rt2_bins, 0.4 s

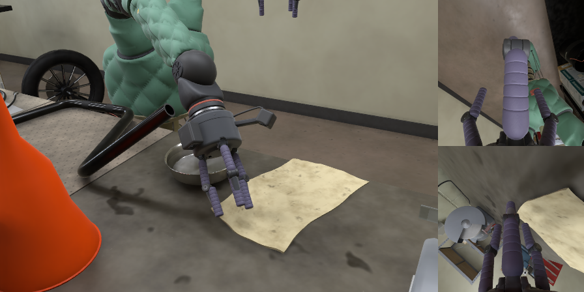R 757 -695 956, 58 -46 -67, -53 41 -74, 45. L 540 -55 1126, 0 0 -100, 0 -100 0, 102. Camera 1027 -1122 1323, -50 73 -46, 84 54 -5

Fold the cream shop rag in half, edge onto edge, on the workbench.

0 132 131 109 128 128 128 143 128 128 128 128 128 128 0
